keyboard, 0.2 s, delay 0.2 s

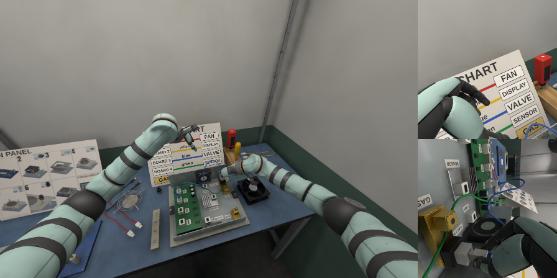R 68 552 487, -22 77 60, -96 -6 -27, 0, tips 13 30 104, 14 48 106, 6 38 53. L -67 359 482, 46 88 13, 26 1 -97, 34, tips 13 -7 105, 13 -71 106, 5 -37 63. Base. Camera 643, 0 57 82, 100 0 0

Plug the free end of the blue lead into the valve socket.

R> f1 x1 L> x1
